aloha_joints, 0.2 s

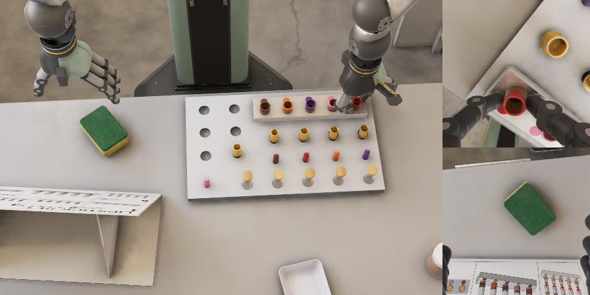R joints -34 142 36 124 -57 27 73, 450 -250 1076, 0 0 -100, 0 100 0, 126, tips 0 -75 145, 23 74 147, 0 74 147, -23 74 147. L joints 118 55 -130 123 -71 5 -82, 426 311 951, -3 4 -100, 59 -81 -5, 20, tips 0 18 145, 23 -84 142, 0 -19 147, -23 -88 141. Torso joints 764. Base. Camera 1197 31 2255, -46 0 -89, 3 100 -2
[2.062, 0.969, -2.265, 2.145, -1.240, 0.082, -1.423, 0.16, 0.000, 0.018, 0.145, 0.023, -0.084, 0.142, 0.000, -0.019, 0.147, -0.023, -0.088, 0.141, -0.588, 2.477, 0.626, 2.158, -0.989, 0.480, 1.276, 1.00, 0.000, -0.075, 0.145, 0.023, 0.074, 0.147, 0.000, 0.074, 0.147, -0.023, 0.074, 0.147, 0.764, 0.000, 0.000, 0.000]

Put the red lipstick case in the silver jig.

[2.078, 0.972, -2.258, 2.151, -1.254, 0.097, -1.424, 0.17, 0.000, 0.020, 0.145, 0.023, -0.084, 0.142, 0.000, -0.020, 0.147, -0.023, -0.089, 0.141, -0.587, 2.477, 0.626, 2.159, -0.989, 0.480, 1.276, 1.00, 0.000, -0.075, 0.145, 0.023, 0.074, 0.147, 0.000, 0.074, 0.147, -0.023, 0.074, 0.147, 0.764, 0.000, 0.000, 0.000]
